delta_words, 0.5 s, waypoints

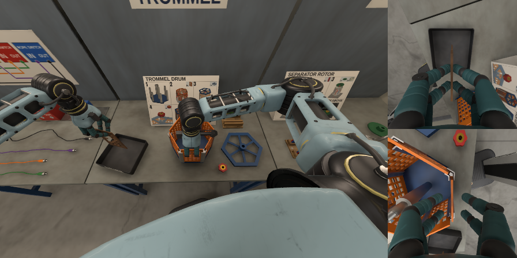R -8 502 236, 0 100 -2, 2 -2 -100, 33, tips 19 -25 131, 19 25 131, -19 24 131, -19 -25 131. L -379 454 290, 0 100 0, 26 0 97, 0, tips 19 6 131, 19 -8 130, -19 -8 130, -19 6 130. Base. Camera 695, 0 83 55, 100 0 0

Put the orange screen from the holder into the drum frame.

R up 27 tipaway 1 open 1t500500500i500500500m500500500r500500500 L right 0t500486493i500525485m500522487r500479488 B500500500
